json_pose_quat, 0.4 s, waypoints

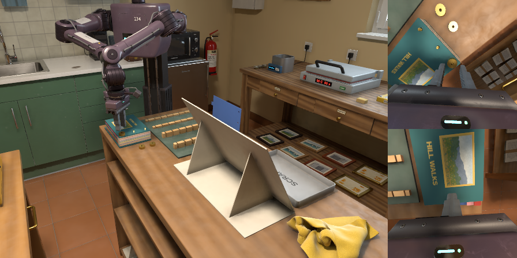R 466 82 69, 11 13 -98, 76 -65 0, 0. L 622 185 97, 0 0 -100, 100 5 0, 33. Base. Camera 1556 823 603, -85 -29 -43, -32 95 0
{"right": {"position": [0.466, 0.082, 0.069], "rotation": [0.037, -0.904, -0.419, -0.080], "gripper": 0.000}, "left": {"position": [0.622, 0.185, 0.097], "rotation": [0.002, -0.688, -0.725, -0.001], "gripper": 0.033}, "base": [0.000, 0.000, 0.000]}

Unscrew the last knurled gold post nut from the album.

{"right": {"position": [0.466, 0.082, 0.068]}, "left": {"position": [0.622, 0.185, 0.095], "rotation": [0.001, -0.704, -0.710, 0.000]}}
